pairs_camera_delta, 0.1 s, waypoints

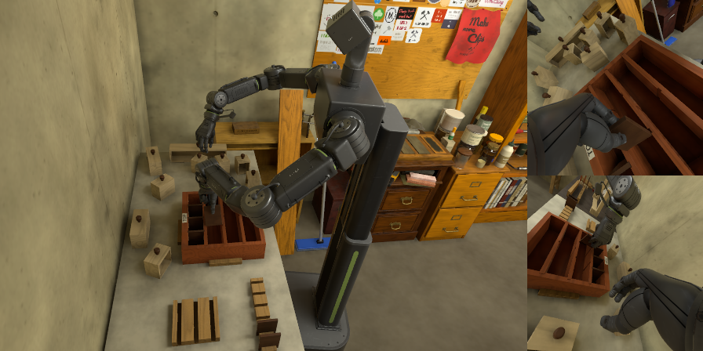R -231 -114 1488, -9 79 61, -38 53 -76, 30, tips 13 18 105, 20 61 105, 5 61 105, -8 34 55, -18 33 50. L -189 128 1333, 2 97 25, 21 24 -95, 4, tips 12 -28 105, 20 -43 106, 5 -46 105, -9 -36 47, -18 -35 43. Base. Camera 1068, 9 -79 -61

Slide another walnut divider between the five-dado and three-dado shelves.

R: position x=+0 y=+0 z=+0 grip=+1 thumb thumb_x=+0 thumb_y=-1 thumb_z=+0 middle middle_x=+1 middle_y=+0 middle_z=+0 ring ring_x=+0 ring_y=+0 ring_z=-1 little little_x=+0 little_y=+0 little_z=+0 | L: position x=+2 y=+2 z=+1 rotation rx=+1.8 ry=-2.0 rz=+3.3 grip=-4 thumb thumb_x=+2 thumb_y=-13 thumb_z=-4 index index_x=+0 index_y=+3 index_z=-1 middle middle_x=+0 middle_y=+4 middle_z=-2 ring ring_x=+0 ring_y=+0 ring_z=+0 little little_x=+0 little_y=+0 little_z=+0 | base forward=+0 left=+0 turn_left=+0.0
